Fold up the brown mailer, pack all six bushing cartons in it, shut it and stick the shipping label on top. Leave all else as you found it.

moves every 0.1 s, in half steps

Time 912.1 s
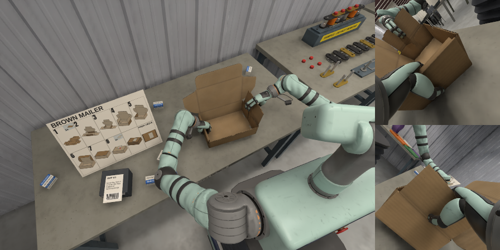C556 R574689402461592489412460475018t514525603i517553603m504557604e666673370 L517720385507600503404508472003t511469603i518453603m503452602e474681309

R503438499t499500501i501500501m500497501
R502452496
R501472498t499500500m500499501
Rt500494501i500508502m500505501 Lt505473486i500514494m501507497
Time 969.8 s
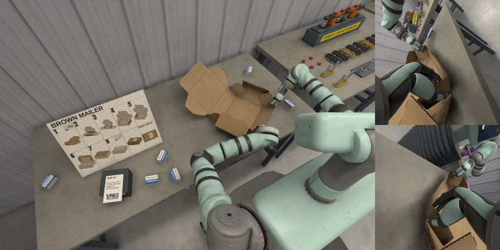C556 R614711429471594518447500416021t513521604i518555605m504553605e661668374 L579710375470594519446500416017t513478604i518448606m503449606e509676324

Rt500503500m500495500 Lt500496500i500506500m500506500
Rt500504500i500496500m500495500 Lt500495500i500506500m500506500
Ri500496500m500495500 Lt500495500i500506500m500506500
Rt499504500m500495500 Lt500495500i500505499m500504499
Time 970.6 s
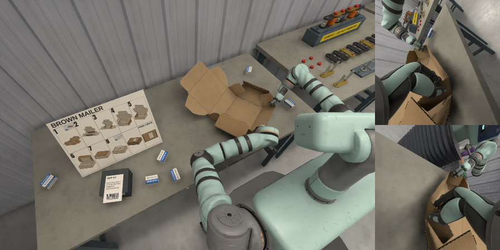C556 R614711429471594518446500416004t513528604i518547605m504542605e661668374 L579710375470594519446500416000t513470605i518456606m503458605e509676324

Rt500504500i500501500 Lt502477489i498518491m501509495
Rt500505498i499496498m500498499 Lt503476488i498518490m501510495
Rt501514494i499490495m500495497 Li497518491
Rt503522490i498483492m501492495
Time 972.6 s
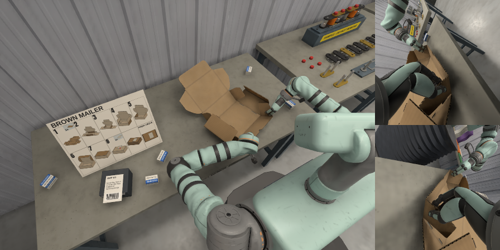C556 R604710410475594524430500428000t516532604i523542604m503539604e673674361 L560709364475593525430500429000t515469604i517458605m506460605e484674314

R459500418500522500500t498523489i494490495m501493496 L422500455497522501500
R458502420499522502500 L424500460497524501500m498509494
R458502424499522502500 L425500466500522500500
R460500430497520501500i497487494 L432500469500520500500
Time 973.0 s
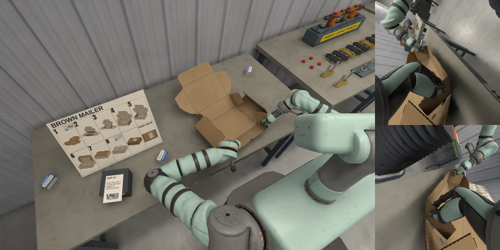C556 R595711394480594528419500442000t515532604i518544604m502539604e678678353 L544710356480593529418500443000t515469604i517459605m505461604e465669300

R462498435499518502500 L440500473497518501500
R468498445499516502500 L448500480497514501500
R476496456499512502500e494520486 L458498485500512500500t499475489m499508496
R483496468500508500500 L472496490500508500500
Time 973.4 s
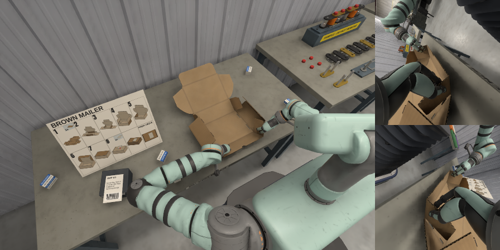C556 R589711383483594530413500451000t515532604i518544605m502539604e678682349 L533710351483593531412500452000t515469604i517459605m505461604e456662290

R488498480500506500500t497520491i499488494m502494496 L483496493499504502500
R494498490t496515494i499492496m502495497 L493498496499502502500
Rt496516493i499491496
hold
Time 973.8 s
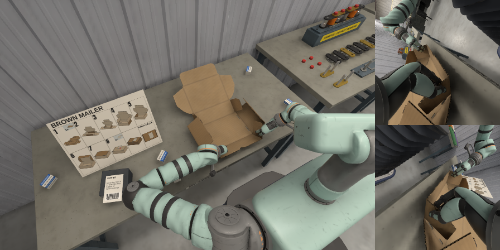C556 R587711379484594531411499454000t514532604i518544604m503540604e678683348 L530710350484593532411500455000t514469604i517459605m505461605e454660288

Rt496515493i499492496m501495497 L499496497
Rt497511495i499494497m500496498
Rt499504499i500498499m500498499
Rt500499500i501500500m499500500
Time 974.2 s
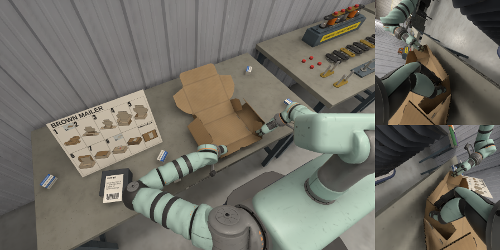C556 R587711379484594531411499454000t514531604i517544604m503540604e678683348 L530710350484593531411499455000t514469604i517459605m505461605e454660288

R501496498t500499500i500501500m500501500
Rt500499500i500502500m500502500
R501498498t500498500i500503500m500503500
Rt499494500i500506500m500508500
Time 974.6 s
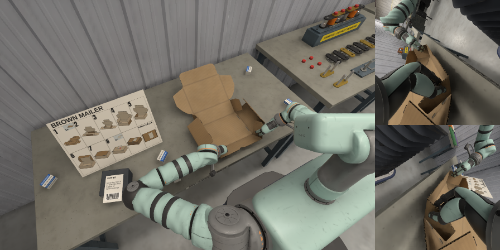C556 R587711379484594531411499454002t514529604i518546604m503542604e678683348 L530710350484594531411499455000t514469604i517459605m505461605e454660288

Rt499488500i500514500m500513500
Rt499484501i500518501m500520501
Rt499485501i500516501
Rt499491500m500514500
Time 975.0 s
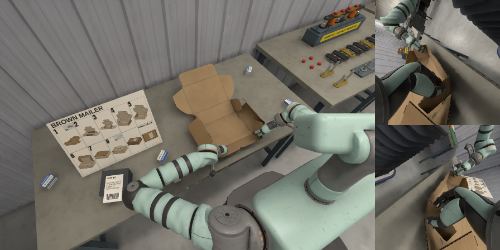C556 R587711379484594531411499454034t513515605i518563605m503560605e678683348 L530710350484594531411499455000t514469604i517459605m505460605e454660288

hold
Rm500504500
Lt499475488i499515493m500508495
R499496497
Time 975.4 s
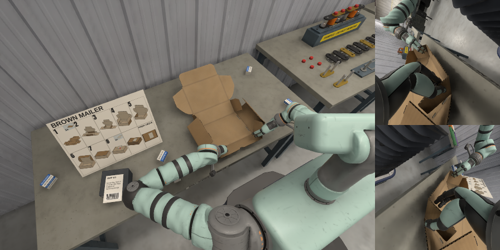C556 R587711379484594531411499454043t513511604i518567605m503567605e678683348 L530710350484594531411499455000t514469604i517459605m504460605e454660288

R495488493
R488480489 Lm502504497
R481478493
R476480499
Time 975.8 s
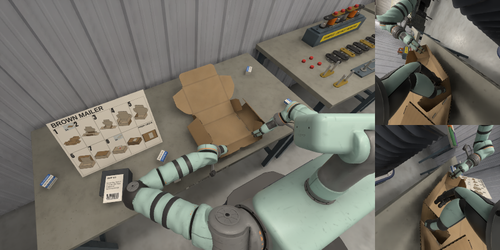C556 R584708378484594531411500454044t513511604i518567605m503567605e676682351 L530710350483594531411499455000t513469604i517459605m503459605e454660288

R469484495 Lt500476488m502508495
R465490489
R464496483 Lm500511494
R465500480 Lm498513492
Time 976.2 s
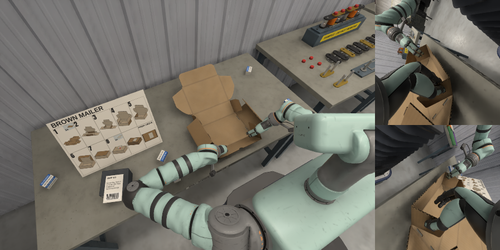C556 R577706377484594531411500454044t513511604i518567605m503567605e670683356 L530710350483594531411499455000t512469604i517459605m507459605e454660288

R470506475e470524500
R477512475
R487512477 Li498513493m500510494
R494506486
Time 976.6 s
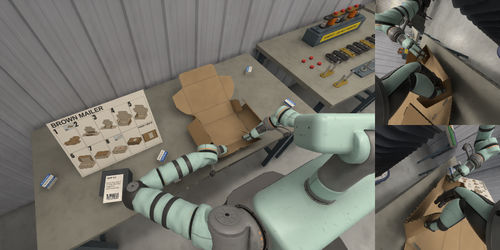C556 R572709372484594531411500454045t512510604i518567605m503567605e666688355 L530710350483594531411499455000t512469604i518460605m504459605e454660288

R504492502t500502501
R513476518t501502501 Lt502475489i497510496m501509495
R524462528
R526452532 Li498512494
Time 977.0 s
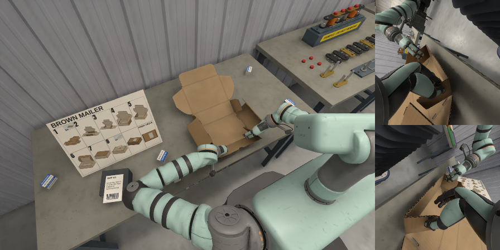C556 R574705375484594531411500454043t513511605i518567605m503567605e668684358 L530710350484594531411499455000t511468604i515458605m501459605e454660288

R516444526t500500499e508462529 Lt503476489i501519490m502507497
R503442515e496466534
R497462505e494478524 Li500517491
R497486501t500499500e495494509 Li499515493m503507496
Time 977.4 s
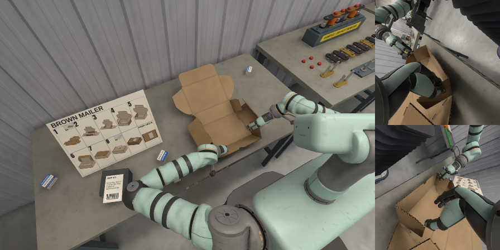C556 R576695379484594531411500454043t513512604i518567605m503567605e669676364 L530710350484594531411499455000t512469604i517459605m501459606e454660288

Re497500501
Li498514493m502508495
Lm500512492
Li498513493
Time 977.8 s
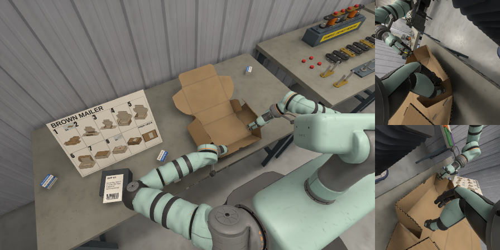C556 R576694380484594531411499454044t513511604i518567605m503567605e669676364 L530710350483593531411499455000t512469604i518459605m504458606e454660288

Li498511495m501510494
Lt502476488m500511493
R501498498 Li498513494
Li501519490m501510494
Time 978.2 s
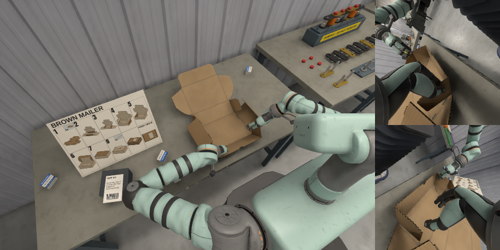C556 R576695380484594531411499454044t513511604i518567605m503567605e669676364 L530710350484594531411499455000t512468604i515458605m504459605e454660288

Lm500511493
Li498515493m500511494
Rt500502500i500498500m500498500 Lt502479491i499511495m501507496
R494496508495500497500t500505500i500495500m500495500 Lt501491497i499505498m500503499
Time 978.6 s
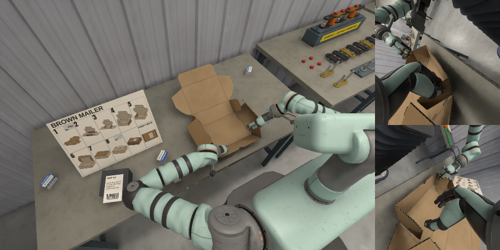C556 R576695380484594531411499454044t513511604i518567605m503567605e669676364 L530710350484594531411499455000t512469604i518459605m504459605e454660288

R484496521489500494500t500505500i500495500 L501496498t500501500i499500500m499500500
R479496527488500494500t500505500i500494500m500495500 L502478492t500501500i500499500m501499500
R478494529486500493500t500504500i500495500m500495500 L506452485t500501500i500498500m500498500
R477492535484502492500t500504500 L511432492496500498500t500501499i500498499m500497499
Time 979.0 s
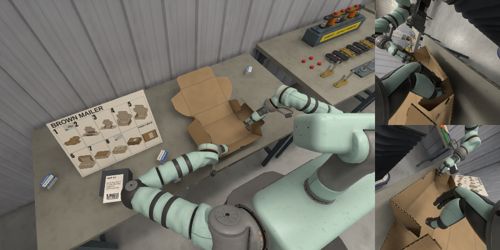C556 R572694385488597521411499454032t513516604i518560606m503561605e663673370 L531705349484594531411499455001t512472604i517457605m503458605e453657289

R474492541482502491500t500501500m501500500 L515424510493496496500t500504500i500495500m500495500
R473496540482500491500t500508498i500493498m501497499e448492531 L517438549487492491500t500510500i501485500m500488500
R474504536484500492500t500502500i500499500m500499500 L517458590481490488500t500511500i501485500m500487500
R477512535486502493500t500506499i500496499m500497499 L517478606480488487500t500508500m501489500
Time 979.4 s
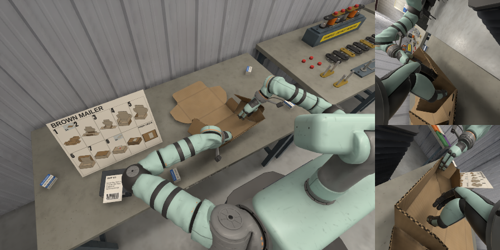C556 R566695394496600507411500455022t513522604i518555605m504558605e652670377 L534692359488597521413500450020t512479604i518446605m503448605e457646300

R481518533488502494500t500499501i500503501m500500501 L517498606480488487500i500496500
R485522524493500496500 L516522599481488485500
R492524516496500498500 L516542591482490486500
R496526507 L513566570488492492500m500499500
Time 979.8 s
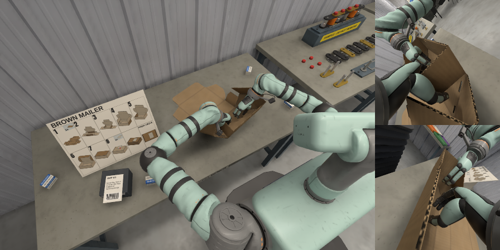C556 R563700400500600500411499455024t513521605i518558605m504558606e645671380 L538697382497600504418500443029t512483604i518442605m504442605e469648315

R498528504 L510586546496494495500
R506520505 L505588521499496497500
R518510509 L503580499t500499500
R529504513 L501564494t500498500
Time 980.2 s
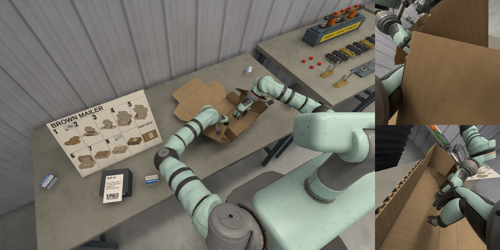C556 R565706402499600500411499455025t513521605i518558605m504558606e646673378 L540715388500600500420500441029t512483604i518442605m504441605e477660317

R537504515 L498546495t500497500
R540504518 L497524496
R538504518 L499508497
R533510515
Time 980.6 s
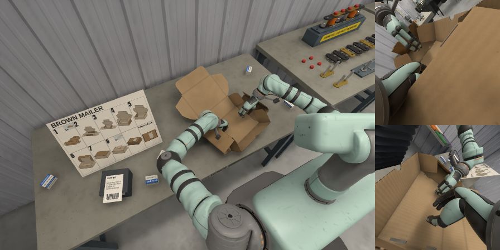C556 R574707406499600500411499455025t513521605i518558605m504558606e651673377 L540721388499600501419499441026t513480604i518442605m504441605e478664317

R529516513
R520516508 Li500499500
R510514503
R493500496
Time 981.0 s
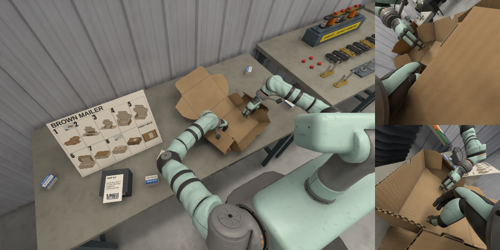C556 R578711409499600500411499455025t513521605i518558605m504558606e653674375 L540721388499600501419499441026t513480604i518442605m504441605e478664317

R476484490
R471476492 Lt500498500i500500501
R471474494 Lt501494499i500503500m500502500
R481482497 Lt501491498i500505499m500503499
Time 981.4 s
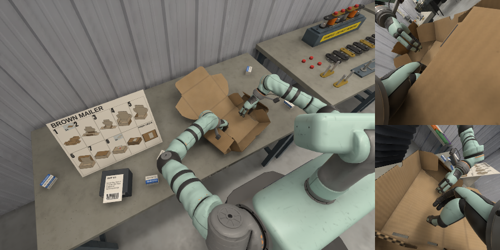C556 R573707407499600500411500455025t513521605i518558605m504558606e650672377 L540721388499600501419500441024t513479604i518443605m504442605e478664317

Lt500501500i500499500m500500501
Li500498500m500499500
R499496497
hold
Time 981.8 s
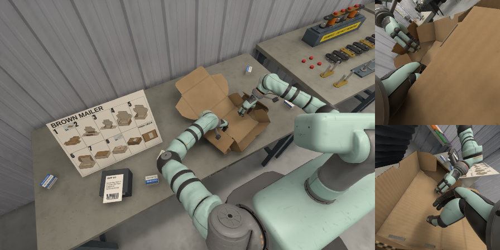C556 R572707407499600500411499455025t513521605i518558605m504558606e649672378 L540721388499600501420500441023t513479604i518444605m504443605e478664317

Li500497501
hold
Li500497501
R499496497 L497502496i500496501 B500498501
R497496496500502500500 L496502495500502500500 B500497502
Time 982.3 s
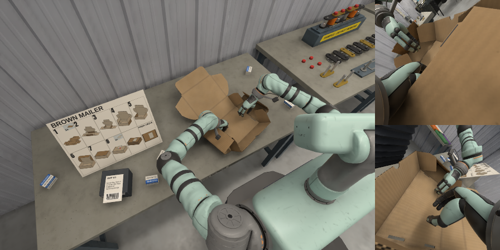C556 R572707407499600500411500455025t513521605i518558605m504558606e650672378 L539721388499600501420500441024t513479604i518443605m504442605e479664317

R497498496 L496502495 B500496503
R496498495 L494504495i500496500 B499495503
R496498495 L494504495 B499494503
R495496493500502500500 L494502495500502500500 B499493504
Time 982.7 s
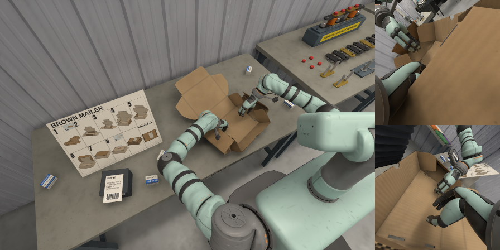C556 R572707407499600500411500455025t513521605i518558605m504558606e650672379 L539721388499600501420500441025t513479604i518442605m504442605e479664316

R495496493 L494502495i500496501 B499492504
R495498493500502500500 L492502494500502500500 B499491505
R493498492500502500500 L492502494t500500501 B499491505
R491496491500502500500 L490502493500502500500 B499490506
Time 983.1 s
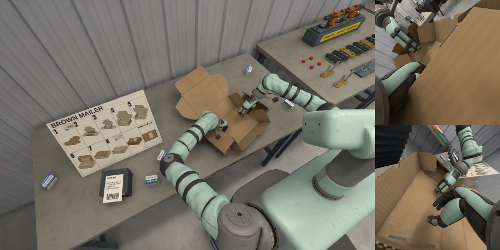C556 R572707407500600500411500455025t513521605i518558605m504558606e652673382 L540721388500600501420500441026t512480604i517441605m504442605e481664315

R491496491500504500500 L488502492500504500500 B499489506
R491498491 L488504494t501500500 B499488507
R491498491500502500500 L488504494500502500500i501499500 B499487507
R489498490500504500500e490510497 L488504494500504500500 B499486508
